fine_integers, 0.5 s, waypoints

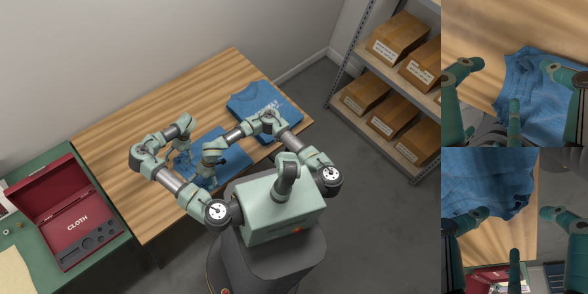R 328 199 886, -9 24 -97, -93 32 17, 84, tips 0 -48 147, 41 24 146, -48 28 146. L 488 267 886, -9 24 -97, 93 -33 -17, 84, tips 0 48 146, 47 -28 146, -41 -24 146. Base. Camera -367 371 2445, 47 -17 -87, -31 -95 2
32796,19870,88562,-17537,24948,3873,8439,0,-4773,14671,4122,2394,14634,-4777,2765,14634,48759,26657,88570,-23701,-16506,-985,8437,0,4814,14643,4729,-2772,14635,-4120,-2383,14642,0,0,0

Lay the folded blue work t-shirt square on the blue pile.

37508,2776,88817,-9891,29809,1938,8028,0,-4821,14660,4173,2414,14626,-4197,2446,14632,56051,9231,88907,-28700,-9371,91,8041,0,4802,14682,4204,-2417,14633,-4122,-2395,14631,-18,5,1
